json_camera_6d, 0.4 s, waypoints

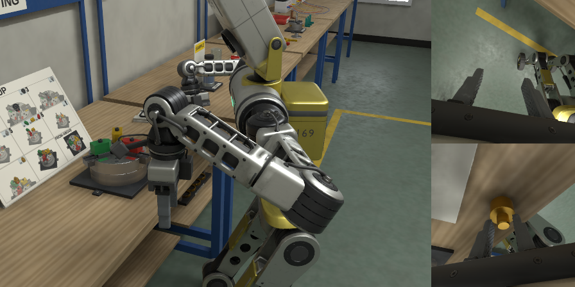R -66 -52 1683, 14 98 12, 89 -18 42, 30. L -89 127 908, -2 90 43, 10 -42 90, 62. Base. Camera 725, 2 -90 -43
{"right": {"position": [-0.066, -0.052, 1.683], "rotation": [-0.439, -0.047, 0.897, 0.888, -0.179, 0.425], "gripper": 0.030}, "left": {"position": [-0.089, 0.127, 0.908], "rotation": [-0.995, -0.064, 0.078, 0.098, -0.422, 0.901], "gripper": 0.062}, "base": [0.000, 0.000, 0.000]}

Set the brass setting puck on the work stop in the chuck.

{"right": {"position": [-0.065, -0.045, 1.683], "rotation": [-0.439, -0.048, 0.897, 0.888, -0.177, 0.425], "gripper": 0.030}, "left": {"position": [-0.089, 0.127, 0.908], "rotation": [-0.995, -0.064, 0.079, 0.098, -0.421, 0.901], "gripper": 0.062}, "base": [0.000, 0.000, 0.000]}
